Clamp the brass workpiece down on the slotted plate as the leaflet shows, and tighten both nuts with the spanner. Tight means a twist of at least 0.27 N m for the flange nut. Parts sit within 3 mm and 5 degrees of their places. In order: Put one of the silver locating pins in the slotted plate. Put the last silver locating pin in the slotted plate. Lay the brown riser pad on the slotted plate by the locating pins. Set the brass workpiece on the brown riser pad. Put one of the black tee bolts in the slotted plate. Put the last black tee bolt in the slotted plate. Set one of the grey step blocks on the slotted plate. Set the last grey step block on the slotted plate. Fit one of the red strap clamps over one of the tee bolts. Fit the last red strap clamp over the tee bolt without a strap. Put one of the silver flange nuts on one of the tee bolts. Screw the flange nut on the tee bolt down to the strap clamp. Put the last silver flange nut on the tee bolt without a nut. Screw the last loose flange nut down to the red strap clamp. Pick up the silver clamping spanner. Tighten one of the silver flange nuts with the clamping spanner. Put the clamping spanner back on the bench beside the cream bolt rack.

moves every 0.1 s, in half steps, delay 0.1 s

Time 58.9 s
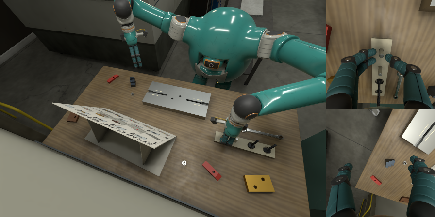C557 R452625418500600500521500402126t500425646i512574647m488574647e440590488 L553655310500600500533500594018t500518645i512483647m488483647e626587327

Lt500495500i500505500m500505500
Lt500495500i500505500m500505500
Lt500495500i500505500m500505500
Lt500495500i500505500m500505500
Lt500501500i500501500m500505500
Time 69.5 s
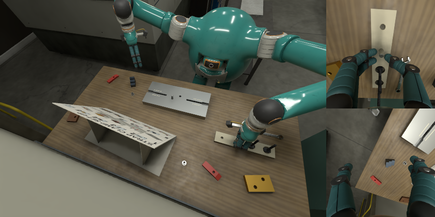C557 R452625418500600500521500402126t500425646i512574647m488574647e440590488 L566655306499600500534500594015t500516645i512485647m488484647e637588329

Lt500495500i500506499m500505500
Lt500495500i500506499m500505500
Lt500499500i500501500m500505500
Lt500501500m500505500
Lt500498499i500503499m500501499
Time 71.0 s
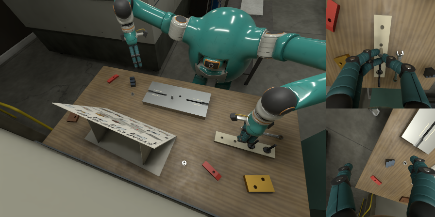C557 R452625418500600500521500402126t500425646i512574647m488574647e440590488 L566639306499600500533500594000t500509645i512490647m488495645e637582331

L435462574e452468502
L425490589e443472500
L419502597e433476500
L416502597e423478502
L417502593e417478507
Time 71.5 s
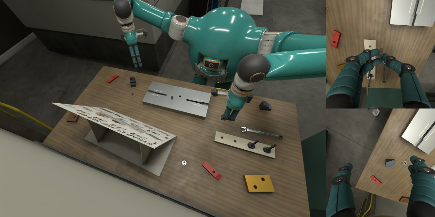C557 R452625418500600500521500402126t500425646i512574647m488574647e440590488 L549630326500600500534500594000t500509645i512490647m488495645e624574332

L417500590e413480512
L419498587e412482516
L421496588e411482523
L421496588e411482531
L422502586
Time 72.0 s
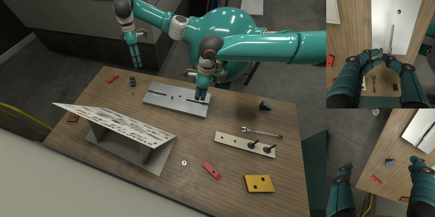C557 R452625418500600500521500402126t500425646i512574647m488574647e440590488 L527630351500600500534500594000t500509645i512490647m488495645e601569336

L432522574
L447546555500500500500
L469556532
L486554514e479516501
L495544503
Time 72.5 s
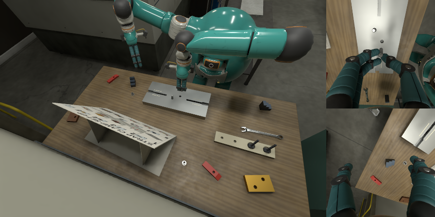C557 R452625418500600500521500402126t500425646i512574647m488574647e440590488 L512637368500600500533500594000t500509645i512490647m488495645e581570342

L497532500
L498518499
hold
hold
hold
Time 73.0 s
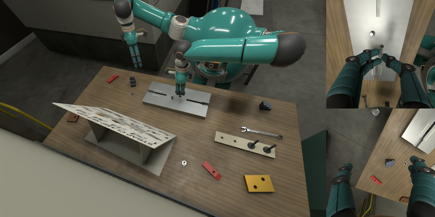C557 R452625418500600500521500402126t500425646i512574647m488574647e440590488 L511645368500600500533500594000t500509645i512490647m488495645e579573342

L500502500
L497508503499500502500
L496512505
L496512505
L497510503499500502500
L497510503
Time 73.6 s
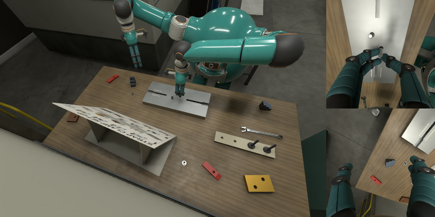C557 R452625418500600500521500402126t500425646i512574647m488574647e440590488 L510647369499600499533501594000t500509645i512490647m488495645e578573342

L499512502497500500500
L499512502
L499512502
L500512500
L500512500
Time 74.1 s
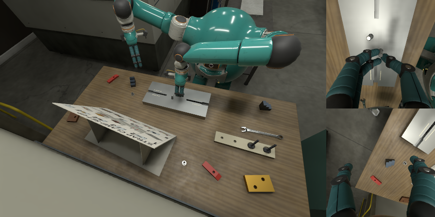C557 R452625418500600500521500402126t500425646i512574647m488574647e440590488 L510650370499600498533502594000t500509645i512490647m488495645e577574342

L499512502
L499510502
L500498500
hold
L498498499
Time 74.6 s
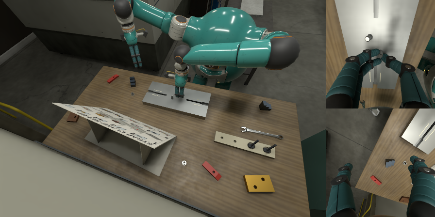C557 R452625418500600500521500402126t500425646i512574647m488574647e440590488 L510651370499600498533503594000t500509645i512490647m488495645e577575342

hold
hold
hold
Lt500498499i500504499
Lt500501500i500501500
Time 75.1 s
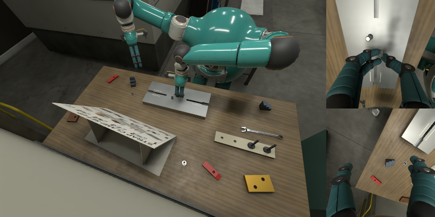C557 R452625418500600500521500402126t500425646i512574647m488574647e440590488 L510651370499600498533502594000t500509645i512490647m488495645e577575342

L499500502t500502500i500499500m500498500
Lt500503500i500497500m500497500
Lt500503499i500496499m500495500
Lt500508500i500492500m500491501
Lt500509500i500493500m500489501
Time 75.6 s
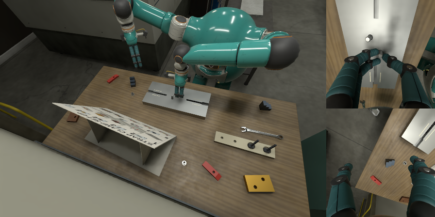C557 R452625418500600500521500402126t500425646i512574647m488574647e440590488 L509651370499600498533502594006t500512645i512487647m488493645e577575342

Li500495500m500491501
Lm500494501
hold
hold
Lm500499500
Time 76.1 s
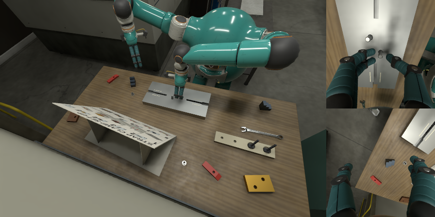C557 R452625418500600500521500402126t500425646i512574647m488574647e440590488 L509651370499600498533502594024t500521645i512480647m488481646e577575342

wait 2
L500474500
L500444500500498500500
L510416498500490500500
L525400495500480500500e541450513
L555408483500474500500e567450503
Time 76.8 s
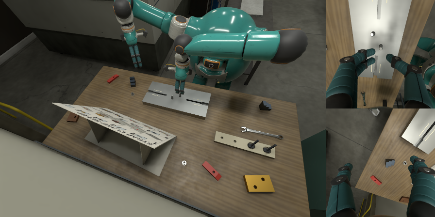C557 R452625418500600500521500402126t500425646i512574647m488574647e440590488 L511638369499600498528502596024t500521645i512480647m488480646e579571343

L584432470500474500500e593464487
L606466458501474498500e611482477
L616490452503474500500e621496475
L621502456501474498500
L620506463501474498500e621528477
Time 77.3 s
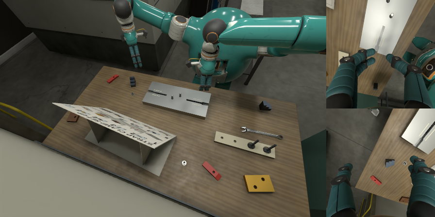C557 R452625418500600500521500402126t500425646i512574647m488574647e440590488 L536625360498600498504502600024t500521645i512480647m488480646e605563340

L618508462501474498500
L616504455501474498500
L615498454501474498500
L615494457501474498500
L619496455501474498500e619540537
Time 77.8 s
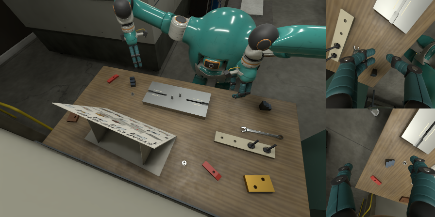C557 R452625418500600500521500402126t500425646i512574647m488574647e440590488 L568626349498600499480501598024t500521645i512480647m488480646e639572338

L623502453501474498500e616546548
L626502453501474498500
L625500454500476497500
L610498460500478497500
L593498467500480497500
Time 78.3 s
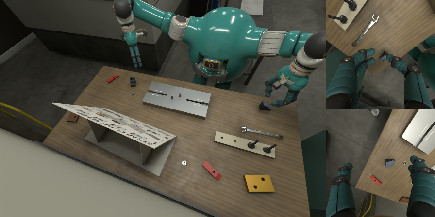C557 R452625418500600500521500402126t500425646i512574647m488574647e440590488 L601626337499600500457500590024t500521645i512480647m488480646e670586351

L571498475500484497500
L552498480501488498500
L526498487
L507500495
L498500499498500499500
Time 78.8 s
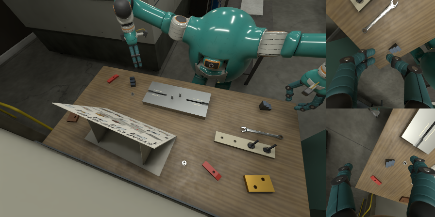C557 R452625418500600500521500402126t500425646i512574647m488574647e440590488 L615626331499600501448499585024t500521645i512480647m488480646e680593360

hold
L500500500
B501497502
B504491505
B507484509
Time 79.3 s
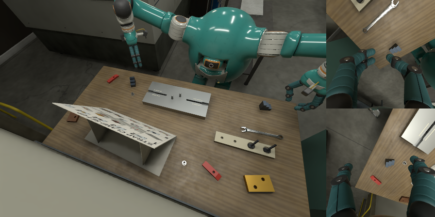C557 R452625417500600500521500402126t500425646i512574647m488574647e440590488 L615626332499600500447500585024t500521645i512480647m488480646e680593360

B510478513
B513473516
B515469518
B515467519
B515466520
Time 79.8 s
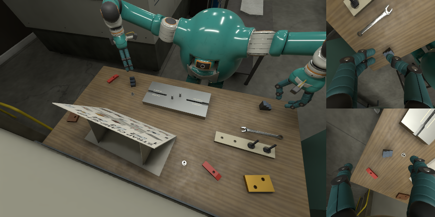C557 R438625411500600500526500404126t500425646i512574647m488574647e425590481 L606626335499600500443500582024t500521645i512480647m488480646e670593366

B516466520
B515467519
B514470517
B512475515
B509480512
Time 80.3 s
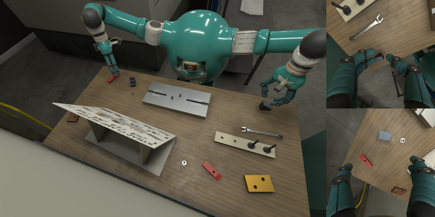C557 R422626403500600500533500406126t500425646i512574647m488574647e403590472 L595626338499600500437500578024t500521645i512480647m488480646e657593374

B506485509
B504492505
L502500501
hold
hold
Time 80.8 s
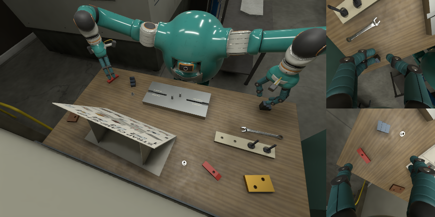C557 R417626400500600500535500406126t500425646i512574647m488574647e395590467 L591626339500600500435500576024t500521645i512480647m488480646e651593377

hold
hold
hold
hold
R497478497t500503500i500497500m500497500
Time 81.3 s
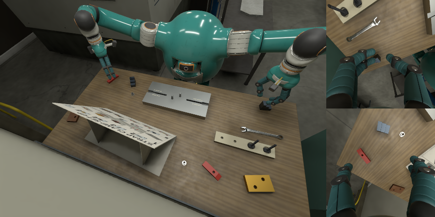C557 R417625400500600500535500406126t500425646i512574647m488574647e395590467 L592626339499600500435500576024t500521645i512480647m488480646e651593377

R489462491500504500500t500511500i500489500m500489500
R465476467500510500500t500509503i500494502m500494502
R437504444500514500500t500501499i500499499m500499499
R417526430500516500500t500500499i500497499m500497499
R411536425500518500500i500498499m500498499
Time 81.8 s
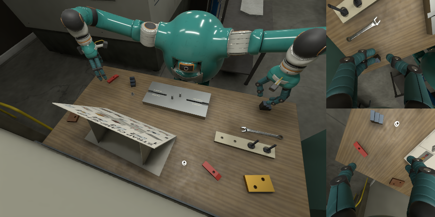C557 R408622391500600500528500404117t500433647i512567647m488567647e394590461 L592626339499600500435500576024t500521645i512480647m488480646e651593377

R411542425499520502500t500503499i500497499m500497499
R411546425499520502500t500510502i500492502m500492502
R411548425499518502500t500523502i500482502m500482502
R411550425500518503500t500501500i500498500m500498500e500516428
R413544427499520504500t500492498i500506498m500506498e505512424
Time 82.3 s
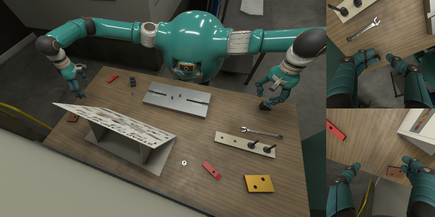C557 R384634372501600501510501401088t500448648i512553648m488553648e392594445 L592626339499600500435500576024t500521645i512480647m488480646e651593377

R417538428497520503500
R424538435499516502500i500506499m500506499
R432542447499514502500
R451542463497512503500
R467540474499508504500
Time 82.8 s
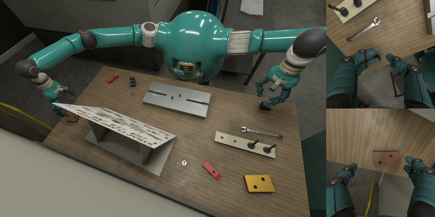C557 R364644355501600501495501400109t500436645i512563647m488563647e395599423 L592626339499600500435500576024t500521645i512480647m488480646e651593377

R484534485500504503500
R493530492499502502500
R500518497
hold
hold
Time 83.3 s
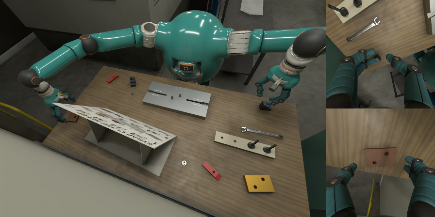C557 R361652352500600500492500400110t500436645i512563647m488563647e396603418 L592626339499600500435500576024t500521645i512480647m488480646e651593377

hold
R500510500
R500520500500502500500
R500526500
R501528498500502500500
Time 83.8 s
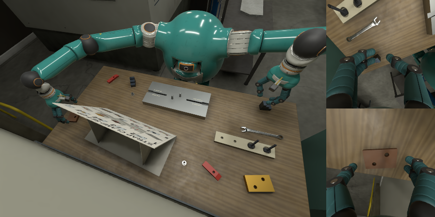C557 R361654352500600500491500400110t500436645i512563647m488563647e396604418 L592626339499600500435500576024t500521645i512480647m488480646e651593377

R503528500
R502524501
R500518500
R500514500
R501508498
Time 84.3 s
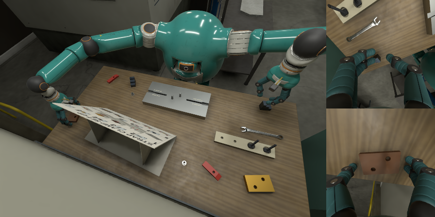C557 R361661352500600500490500400110t500436645i512563647m488563647e395606419 L592626339499600500435500576024t500521645i512480647m488480646e651593377

R500502500
hold
Rt500506500i500496500m500496500
Rt500514500i500488500m500488500
Ri500488500m500488500
Ri500488500m500488500
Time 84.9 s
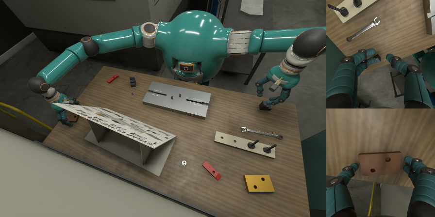C557 R361661352500600500490500400099t500442645i512558647m488558647e395607419 L592626339499600500435500576024t500521645i512480647m488480646e651593377

Rt500495500i500495500m500495500
Rt500495501i500498501m500498501
Rt500504501i500497500m500497500
Rt500514501i500488500m500488500
Rt500515500i500487500m500487500
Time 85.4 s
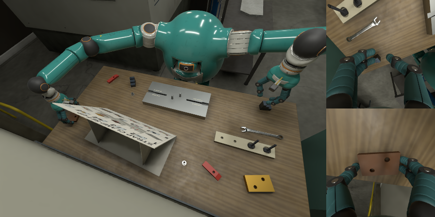C557 R361661352500600500490500400089t500444646i512550647m488550647e395607419 L592626339499600500435500576024t500521645i512480647m488480646e651593377

Rt500514500i500486500m500486500
Rt500515499
hold
Rt500515500i500488499
hold
hold
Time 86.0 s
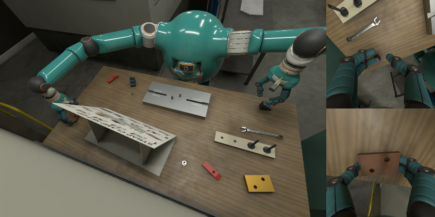C557 R361661352500600500490500400085t500446645i512547647m488547647e395607419 L592626339499600500435500576024t500521645i512480647m488480646e651593377

R500478500500498500500
R502452501500494500500
R505422507500486500500
R513408519500480500500e501458514
R537422540500476500500e488460552
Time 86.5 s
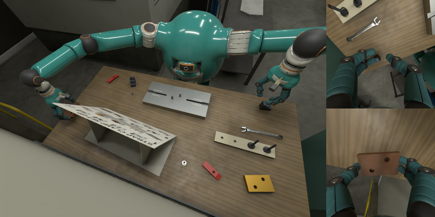C557 R362649353500600500497500400085t500445645i512547647m488547647e395603419 L592626339499600500435500576024t500521645i512480647m488480646e651593377

R560448566501474498500e479472589
R568476584501474498500e480480607
R572494589501474498500e487484611
R580502583501474498500e497484603
R589500572501474498500
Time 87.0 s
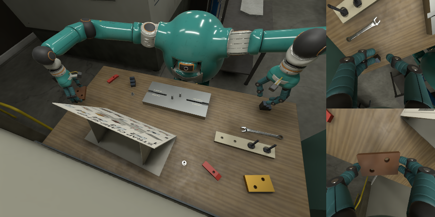C557 R378640372499600500521500402085t500445645i512547647m488547647e391596442 L592626339499600500435500576024t500521645i512480647m488480646e651593377

R598500544501474498500
R605502516501474498500t500515500m500489499
R611502497500474497500
R613498488500474497500
R613496488501474498500
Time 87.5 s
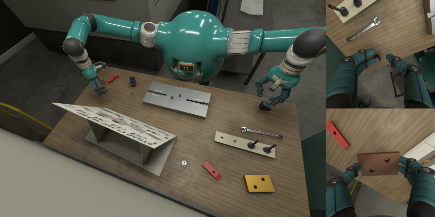C557 R406640380499600500544500410085t500445645i512547647m488547647e392593453 L592626339499600500435500576024t500521645i512480647m488480646e651593377

R613496488501474498500
R617498489501474498500t500514501i500490500e504494441
R618498490501474498500m500490500e508494429
R618498488500474497500e511500419
R615502482500474497500e521502404
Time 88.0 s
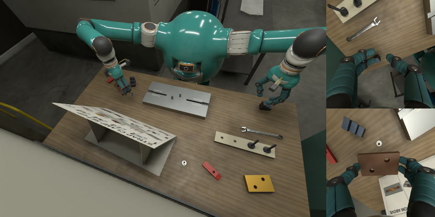C557 R437639377499600500565501424085t500445646i512547647m488547647e393593438 L592626339499600500435500576024t500521645i512480647m488480646e651593377

R613504481501474498500e529496400
R615504482500474500500t500515500i500488499m500488499
R615502488498474499500t500516500
R614500490500474497500
R613498488501474498500t500515500i500489500m500489500
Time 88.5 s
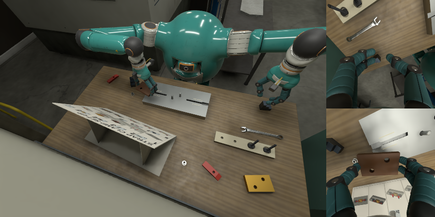C557 R468640372500600500581500442085t500445646i512547646m488547646e402592411 L592626339500600500435500576024t500521645i512480647m488480646e651593377

R611498484500474500500e576490410
R608500484498476499500e579488422
R600502488498478499500e581492432
R580506490501482498500e566500448
R559514491501486498500e550504463
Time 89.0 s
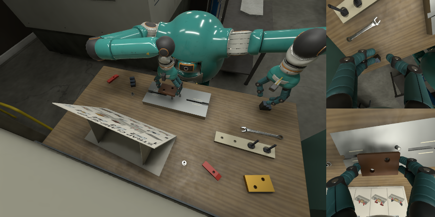C557 R496640369499600500592501461085t500446646i512548647m488548647e422590387 L592626339499600500435500576024t500521645i512480647m488480646e651593377

R535520495498492499500
R517522498498496499500
R504516501
hold
R500500500
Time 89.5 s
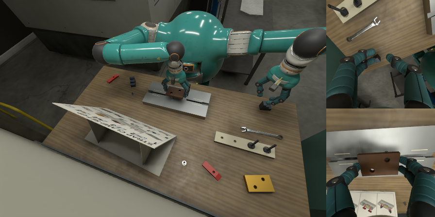C557 R503645368500600500594500467085t500446646i512548647m488548647e430592381 L592626339499600500435500576024t500521645i512480647m488480646e651593377

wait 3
R500502500
R502506501
R502508501
R502508501
R500508500
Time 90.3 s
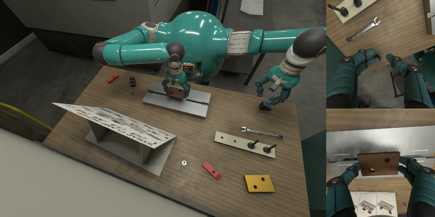C557 R503646368500600500594500466085t500446646i512548647m488548647e430593381 L592626339499600500435500576024t500521645i512480647m488480646e651593377

R500510500
R500512500
R500514500
R500516500
R500518500
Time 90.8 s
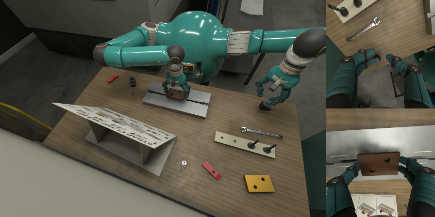C557 R503649368500600500594500466085t500446646i512548647m488548647e430594381 L592626339499600500435500576024t500521645i512480647m488480646e651593377

R500518500
R503518500
R503514500
R500508500
hold
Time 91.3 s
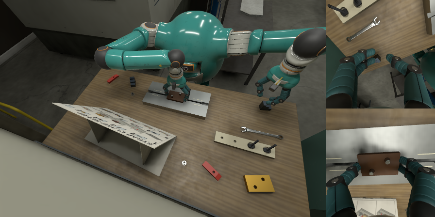C557 R504653368500600500594500466085t500446646i512548647m488548647e430597380 L592626339499600500435500576024t500521645i512480647m488480646e651593377

hold
hold
R500500500t500512501i500491500m500491500
Rt500504500i500497500m500497500
Rt500499500i500501500m500501500
